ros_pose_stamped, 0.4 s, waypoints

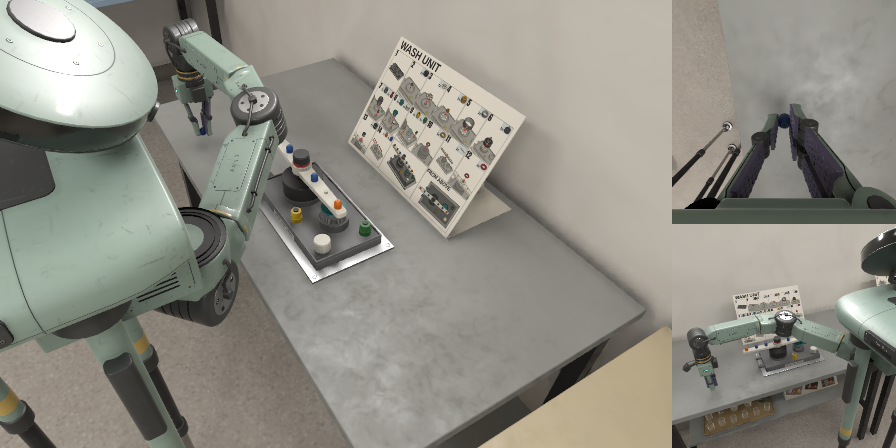R 435 620 55, 0 1 -100, 100 0 0, 14. Base. Camera 156 -573 824, 36 63 -69, 87 -50 0
pose: {position: {x: 0.4349, y: 0.6195, z: 0.0547}, orientation: {x: -0.708, y: -0.707, z: -0.001, w: 0.003}}
gripper: {position: 0.0137}
base: {forward: 0.0000, left: 0.0000, turn_left: 0.000}

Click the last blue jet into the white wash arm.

pose: {position: {x: 0.4161, y: 0.4885, z: 0.0980}, orientation: {x: -0.708, y: -0.706, z: 0.000, w: 0.002}}
gripper: {position: 0.0088}
base: {forward: -0.0001, left: 0.0000, turn_left: 0.000}
